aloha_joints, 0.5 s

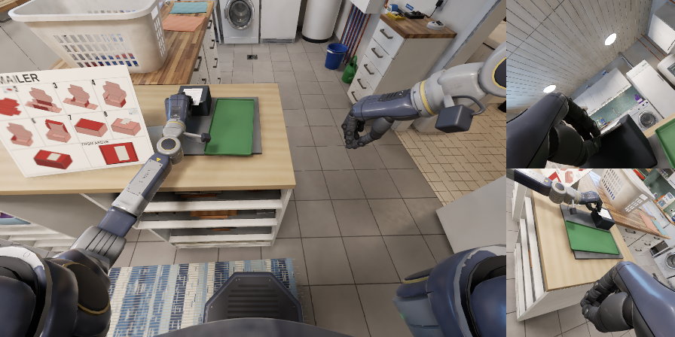R joints 74 87 -59 111 106 -83 -8, 402 -229 1112, 0 0 -100, 66 75 0, 0, tips 14 44 123, 20 51 126, 5 51 125, -13 51 122, -27 53 109. L joints 45 41 -69 77 -65 -21 100, 716 237 993, 87 3 -49, -49 0 -87, 0, tips 16 -40 124, 22 -53 125, 4 -53 126, -14 -51 123, -27 -49 109. Torso joints 573. Base. Head 0 54. Camera 106 -1 1427, 58 0 -81, 0 -100 0
[0.792, 0.716, -1.197, 1.336, -1.127, -0.372, 1.739, 0.00, 0.016, -0.040, 0.124, 0.022, -0.053, 0.125, 0.004, -0.053, 0.126, -0.014, -0.051, 0.123, -0.027, -0.049, 0.109, 1.299, 1.527, -1.024, 1.943, 1.845, -1.456, -0.148, 0.00, 0.014, 0.044, 0.123, 0.020, 0.051, 0.126, 0.005, 0.051, 0.125, -0.013, 0.051, 0.122, -0.027, 0.053, 0.109, 0.573, 0.000, 0.000, 0.000, -0.001, 0.947]

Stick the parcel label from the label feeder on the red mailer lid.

[0.846, 0.733, -1.245, 1.421, -0.967, -0.404, 1.608, 0.00, 0.017, -0.060, 0.115, 0.020, -0.041, 0.120, 0.005, -0.046, 0.122, -0.012, -0.046, 0.120, -0.027, -0.049, 0.109, 1.302, 1.527, -1.021, 1.946, 1.847, -1.456, -0.147, 0.00, 0.017, 0.057, 0.118, 0.020, 0.041, 0.122, 0.005, 0.048, 0.123, -0.013, 0.052, 0.122, -0.027, 0.053, 0.109, 0.573, 0.000, 0.000, 0.000, -0.001, 0.947]
